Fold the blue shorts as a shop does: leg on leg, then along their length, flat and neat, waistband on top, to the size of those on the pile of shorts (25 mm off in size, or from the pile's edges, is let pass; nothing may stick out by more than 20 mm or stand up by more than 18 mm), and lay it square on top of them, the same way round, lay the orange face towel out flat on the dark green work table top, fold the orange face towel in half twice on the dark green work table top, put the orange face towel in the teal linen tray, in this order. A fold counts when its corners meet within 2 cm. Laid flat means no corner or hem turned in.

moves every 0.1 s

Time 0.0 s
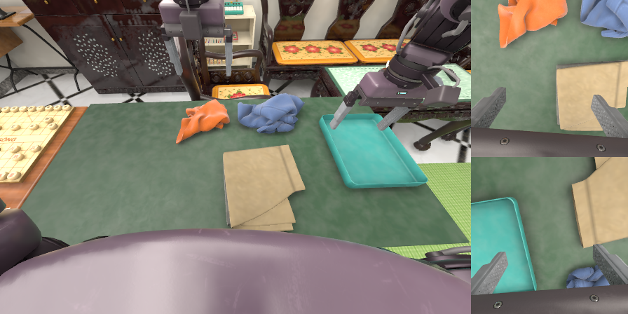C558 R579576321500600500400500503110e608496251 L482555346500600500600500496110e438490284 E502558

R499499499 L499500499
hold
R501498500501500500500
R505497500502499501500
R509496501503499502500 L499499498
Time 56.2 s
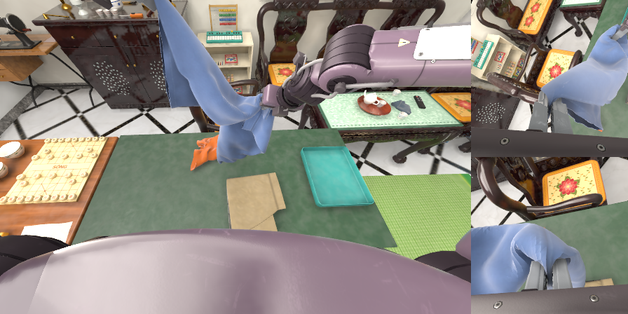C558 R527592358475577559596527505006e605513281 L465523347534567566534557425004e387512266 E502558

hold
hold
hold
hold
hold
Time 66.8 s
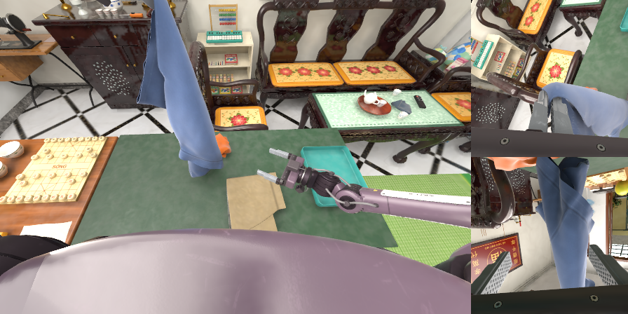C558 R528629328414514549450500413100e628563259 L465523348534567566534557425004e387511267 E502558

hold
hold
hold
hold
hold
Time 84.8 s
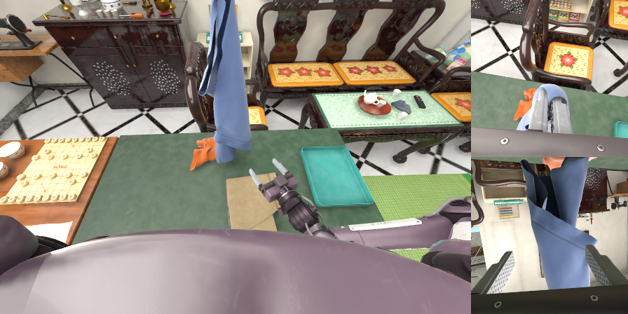C558 R526629323457517588410500456091e620581262 L494521365486577563599505515004e448483273 E502558

hold
hold
hold
hold
hold
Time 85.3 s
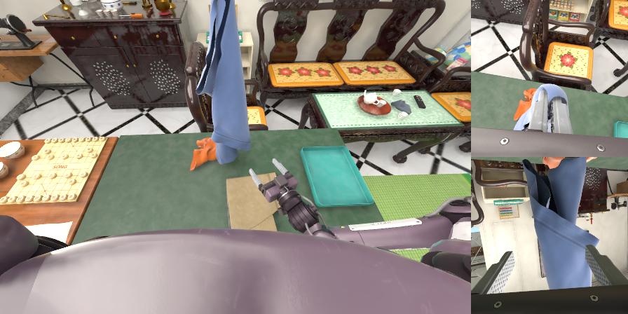C558 R526629323457517588410500456091e620581262 L494521365486577563599505515004e448483273 E502558

hold
hold
hold
hold
hold
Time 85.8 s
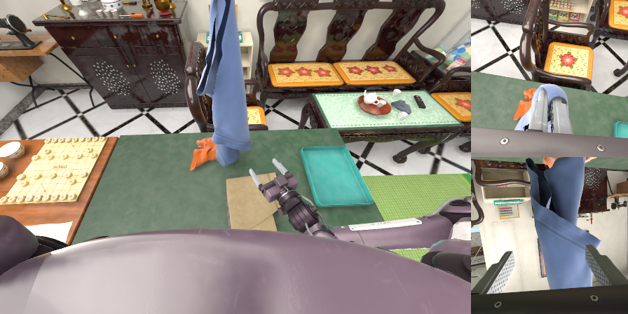C558 R526629323457517588410500456091e620581262 L494521365486577563599505515004e448483273 E502558

hold
hold
hold
hold
hold
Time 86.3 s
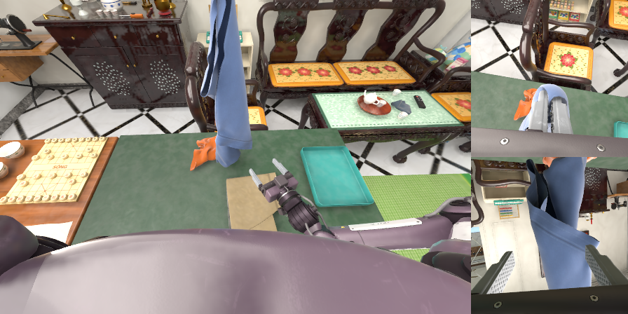C558 R526629323457517588410500456091e620581262 L494521365486577563599505515004e448483273 E502558

hold
hold
hold
hold
hold
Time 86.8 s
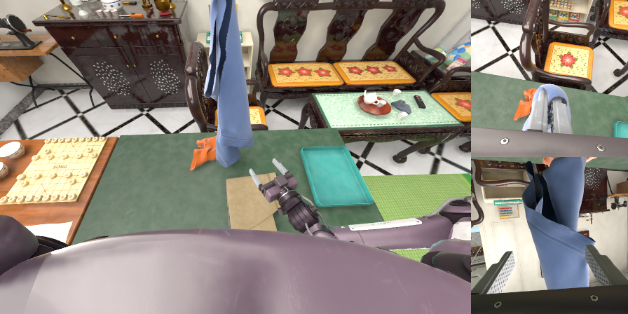C558 R526629323457517588410500456091e620581262 L494521365486577563599505515004e448483273 E502558

hold
hold
hold
hold
hold
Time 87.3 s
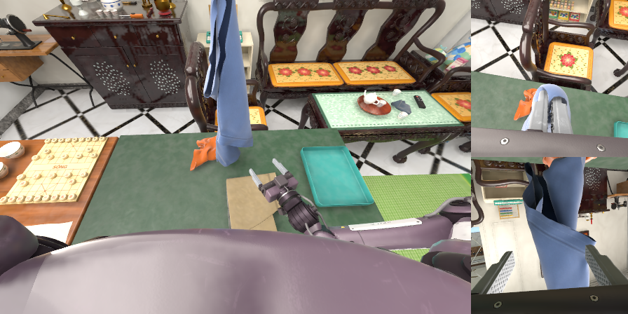C558 R526629323457517588410500456091e620581262 L494521365486577563599505515004e448483273 E502558

hold
hold
hold
hold
hold
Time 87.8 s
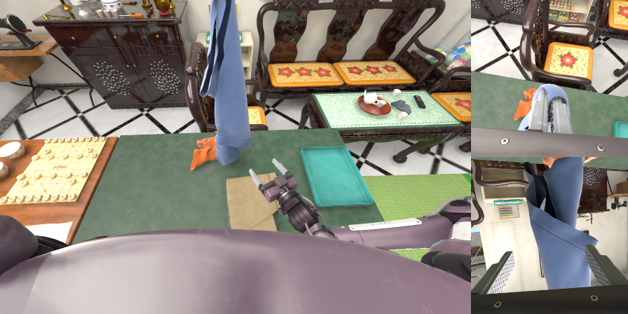C558 R526629323457517588410500456091e620581262 L494521365486577563599505515004e448483273 E502558

hold
hold
hold
hold
hold
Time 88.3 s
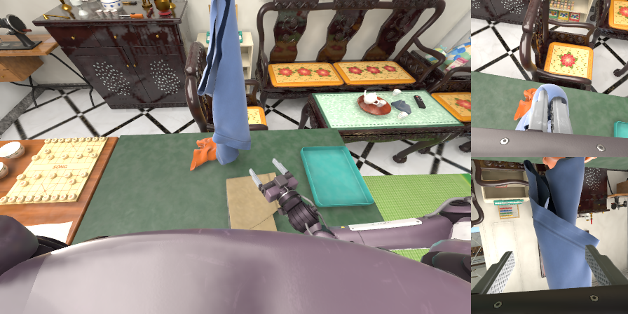C558 R526629323457517588410500456091e620581262 L494521365486577563599505515004e448483273 E502558

hold
hold
hold
hold
hold
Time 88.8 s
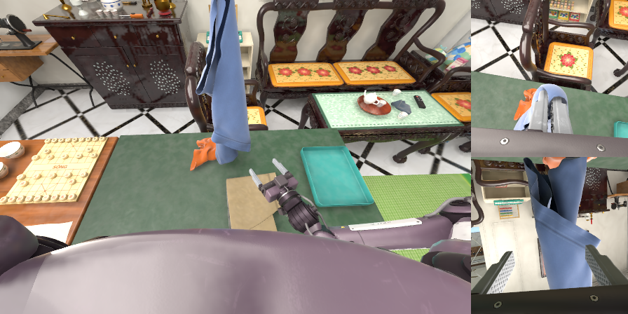C558 R526629323457517588410500456091e620581262 L494521365486577563599505515004e448483273 E502558

hold
hold
hold
hold
hold
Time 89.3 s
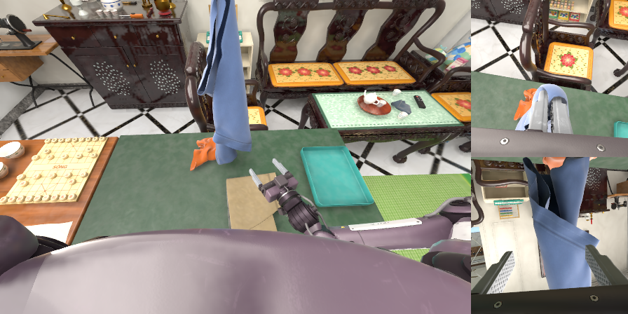C558 R526629323457517588410500456091e620581262 L494521365486577563599505515004e448483273 E502558

hold
hold
hold
hold
hold
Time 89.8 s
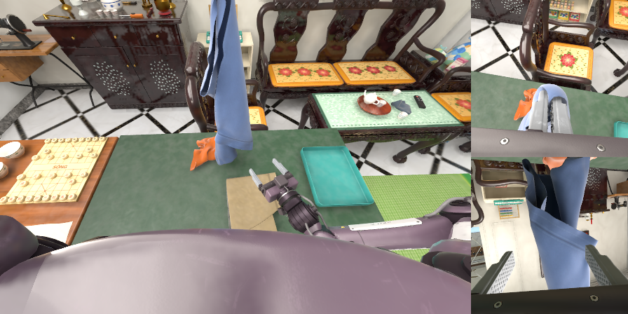C558 R526629323457517588410500456091e620581262 L494521365486577563599505515004e448483273 E502558

R499496499 L499496498
R499489499e500492498 L499489498e505491500
R499481499e500484498 L498481498e505483500
R499476498e501479499 L498475498e505480501
R499477498e500479500 L498476498500500500500e504482502
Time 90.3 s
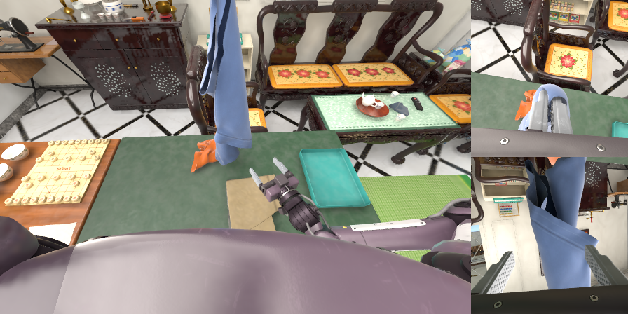C558 R526627323457517588410500456091e621582261 L494520365486577563599505515004e449484273 E502558

R499479499e500480501 L498478498e503481502
R499482499e499481501 L499481499e502481502
R499487499e497484502 L499487499e499482503
hold
hold
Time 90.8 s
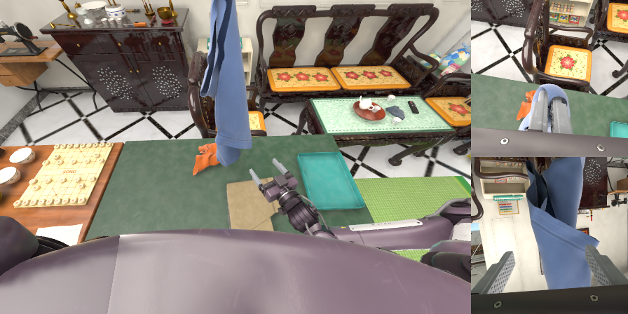C558 R526630323457517588410500456091e620582261 L494522365486577562599506515004e449483273 E502558

hold
L498497498
hold
hold
hold
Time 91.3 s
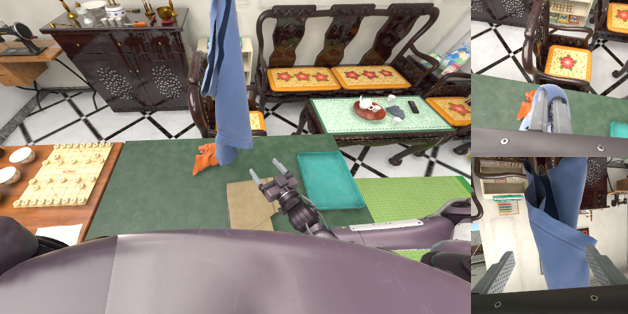C558 R526629323457517588410500456091e620581261 L494521365486577562599506515004e449483273 E502558

hold
hold
hold
hold
hold
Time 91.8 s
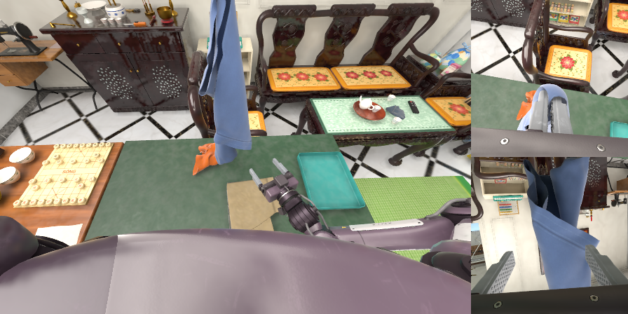C558 R526629323457517588410500456091e620581261 L494521365486577562599506515004e449483273 E502558

hold
hold
hold
hold
hold
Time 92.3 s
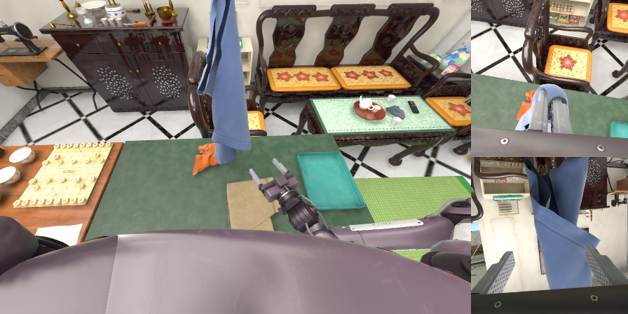C558 R526629323457517588410500456091e620581261 L494521365486577562599506515004e449483273 E502558

hold
hold
hold
hold
hold
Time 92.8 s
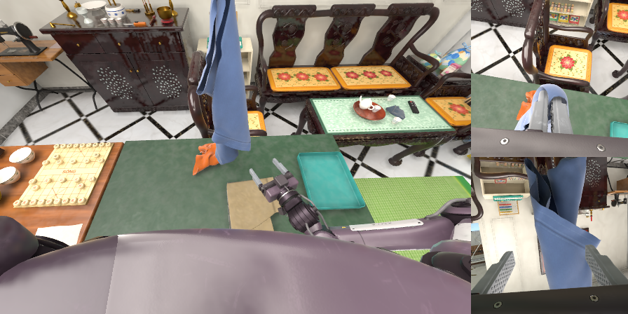C558 R526629323457517588410500456091e620581261 L494521365486577562599506515004e449483273 E502558

hold
hold
hold
hold
hold
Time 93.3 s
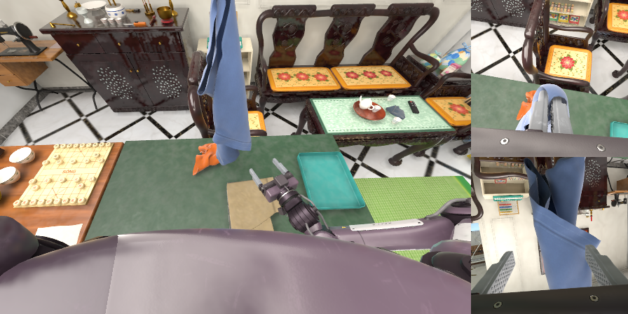C558 R526629323457517588410500456091e620581261 L494521365486577562599506515004e449483273 E502558

hold
hold
hold
hold
hold
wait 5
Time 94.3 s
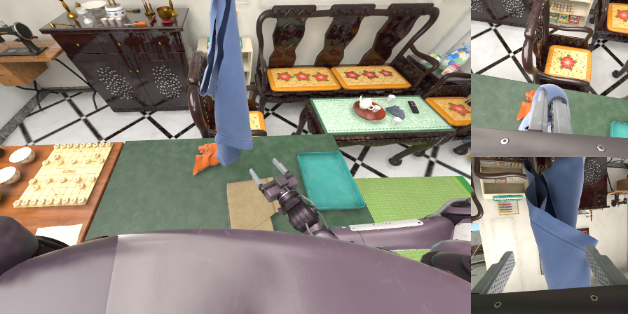C558 R526629323457517588410500456091e620581261 L494521365486577562599506515004e449483273 E502558

hold
hold
hold
hold
hold
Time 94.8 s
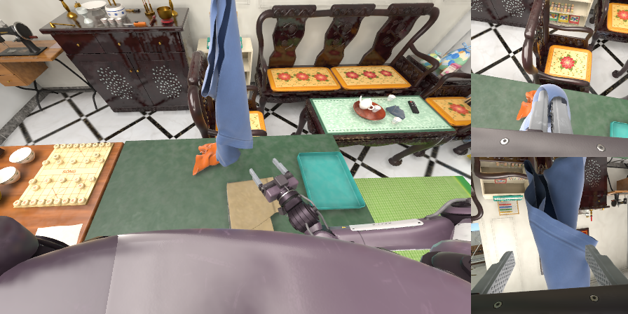C558 R526629323457517588410500456091e620581261 L494521365486577562599506515004e449483273 E502558

hold
hold
hold
hold
hold
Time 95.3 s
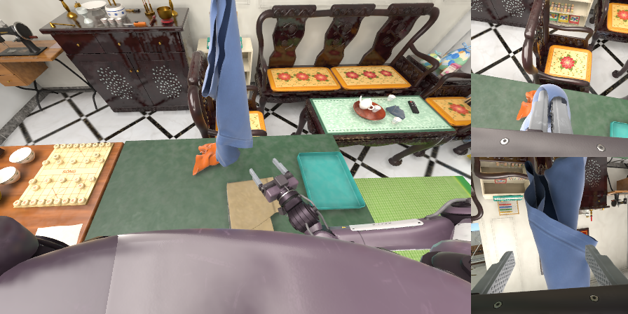C558 R526629323457517588410500456091e620581261 L494521365486577562599506515004e449483273 E502558

hold
hold
hold
hold
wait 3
R498501498500501500500 L498501497499499500500
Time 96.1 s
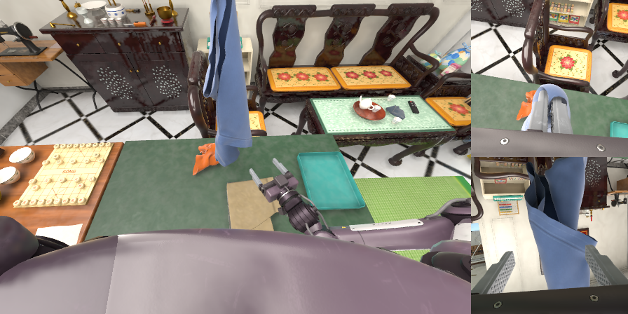C558 R526629323457517588410500456091e620581261 L494521365486577562599506515004e449483273 E502558

R497503498500502500500 L497503495498498500500
R495505497500503499500 L495505494496498500500
R494506497500503499500 L494507493494497499500e507501501
R494507497499503500500 L494508493494497499500
R495506498499503500500e492513499 L495507492494497500500e509500500
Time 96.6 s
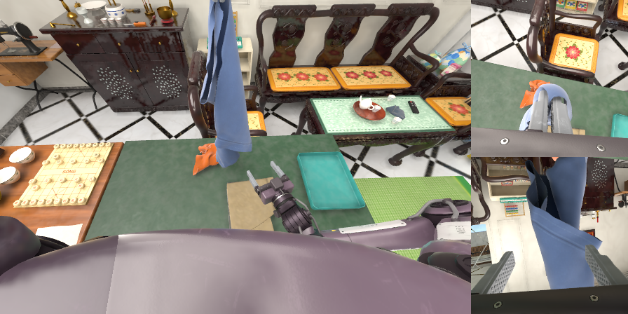C558 R525632322461518590408500460091e617587262 L493525362484582555598506519004e451483273 E502558

R495507497500503500500 L494508492494497500500
R495507496500504500500e491515496 L494507492494497500500e510501500
R494507497500504499500 L494508493494497500500
R494506497499503499500e492514495 L494508492494497500500e510502500
R494506497499503500500 L493508492494497500500
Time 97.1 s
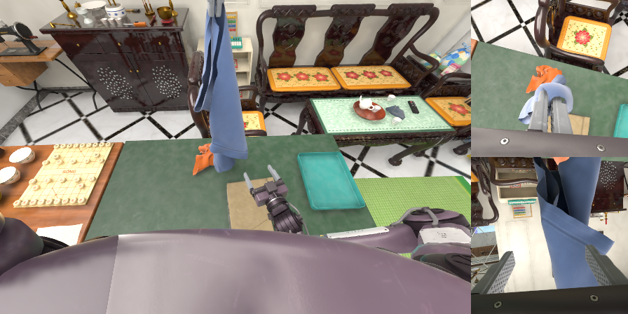C558 R522637322467519592406500466091e612595260 L490530359481588544597509524004e455483272 E502558

R495506497500503500500e491513494 L494507492494496500500e511502500
R495507498500503500500 L494507492494496499500
R495508497499503500500e490513493 L494507492494497500500e509502501
R494507497500504500500 L493508493494497500500
R494507496500504499500e489513493 L494507493494497500500e511503501
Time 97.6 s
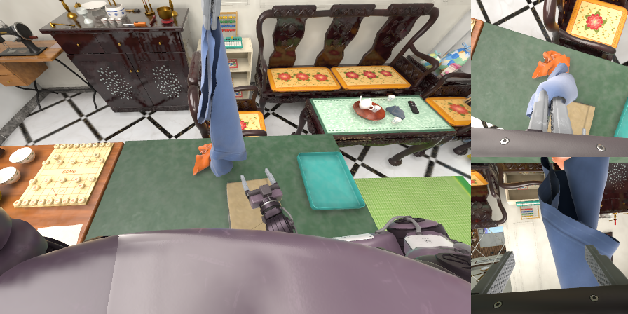C558 R520641321473520594404500472091e607602257 L488535356478592531595512529004e459484273 E502558

R495507497499503499500 L494507492494497500500
R495507497499503500500e491511492 L495507492494497500500e511503500
R496505497500503500500 L496506493495497499500
R496504497e494508492 L496504494497498500500
hold
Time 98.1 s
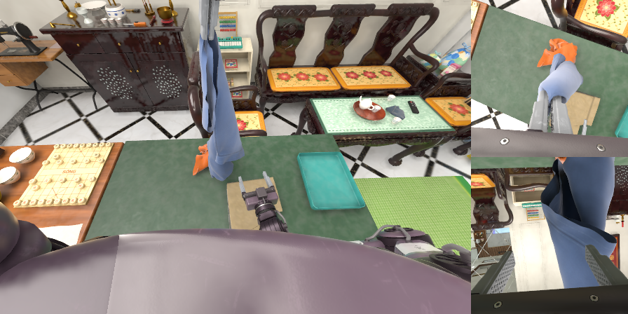C558 R518645320478521595403500477091e602608252 L486539353477595521593516532004e463485272 E502558

hold
hold
hold
hold
hold
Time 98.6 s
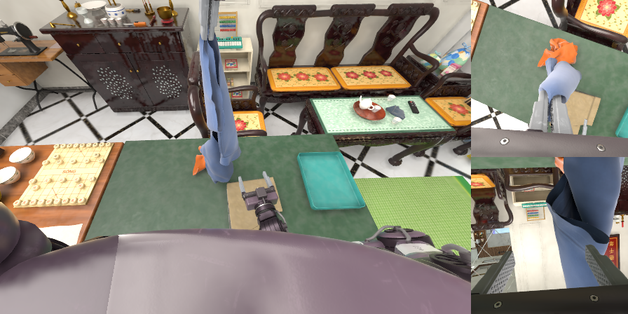C558 R518644320478521595403500477091e602608252 L486539353477595521593516532004e463485272 E502558

R498500498 L498500498
hold
hold
hold
hold
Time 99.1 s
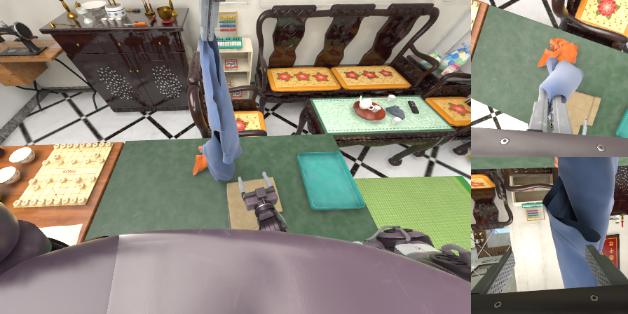C558 R518645320478521595403500477091e602608252 L486539353477595521593516532004e463485272 E502558

hold
hold
hold
hold
hold
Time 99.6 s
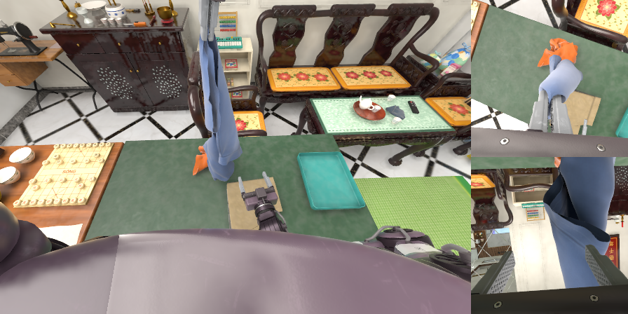C558 R518645320478521595403500477091e602608252 L486539353477595521593516532004e463485272 E502558

hold
hold
hold
hold
hold
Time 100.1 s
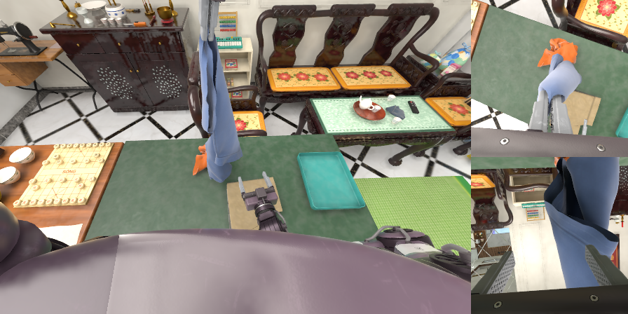C558 R518645320478521595403500477091e602608252 L486539353477595521593516532004e463485272 E502558

hold
hold
hold
hold
hold
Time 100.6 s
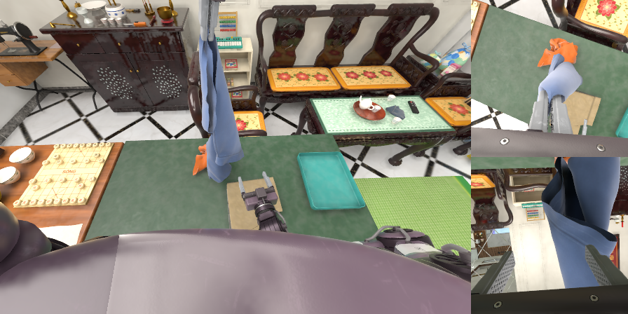C558 R518645320478521595403500477091e602608252 L486539353477595521593516532004e463485272 E502558

hold
hold
hold
hold
hold
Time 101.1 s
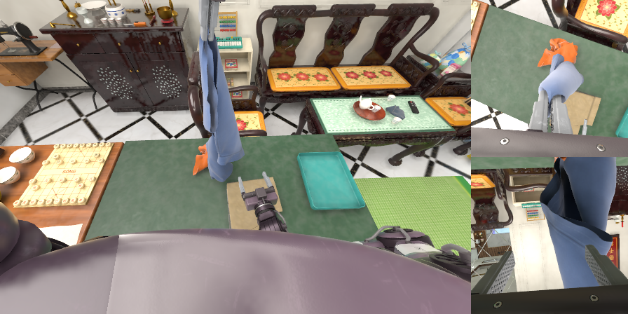C558 R518645320478521595403500477091e602608252 L486539353477595521593516532004e463485272 E502558

hold
hold
hold
hold
hold
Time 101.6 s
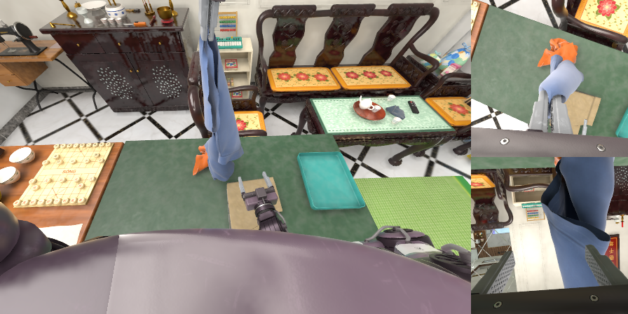C558 R518645320478521595403500477091e602608252 L486539353477595521593516532004e463485272 E502558

hold
hold
hold
hold
hold
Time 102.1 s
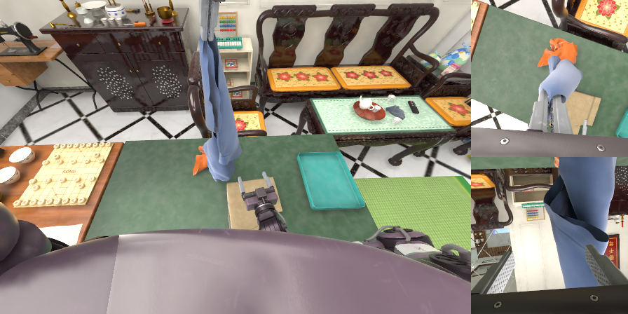C558 R518645320478521595403500477091e602608252 L486539353477595521593516532004e463485272 E502558

hold
hold
hold
hold
hold
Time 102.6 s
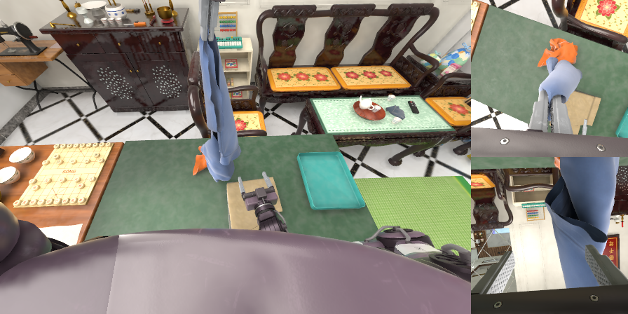C558 R518645320478521595403500477091e602608252 L486539353477595521593516532004e463485272 E502558

hold
hold
hold
hold
hold
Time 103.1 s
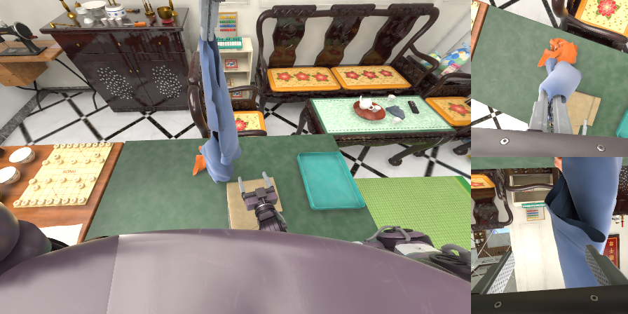C558 R518645320478521595403500477091e602608252 L486539353477595521593516532004e463485272 E502558

hold
hold
hold
hold
hold
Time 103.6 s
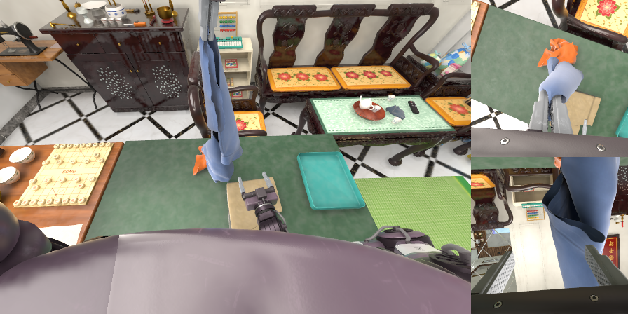C558 R518645320478521595403500477091e602608252 L486539353477595521593516532004e463485272 E502558

hold
hold
hold
hold
hold
